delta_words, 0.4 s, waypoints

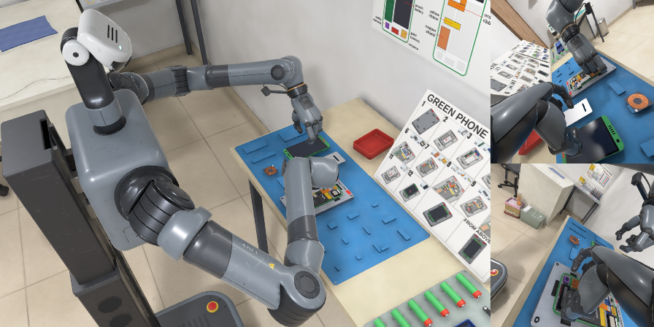R 53 958 847, -4 100 -2, -27 0 96, 23, tips 17 19 108, 26 74 109, 6 44 74, -13 40 66. L 93 895 1042, 0 100 0, -51 0 86, 22, tips 17 -19 108, 26 -73 110, 6 -44 75, -13 -40 67. Base. Camera 981, -7 69 72, 99 11 0

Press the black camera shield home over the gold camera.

R down 5 near 1 tipaway 0 open 1t500500500i500500500m500500500r500500501 L right 0 open 1t500501500i500500500m500500500r500500500 B500500500
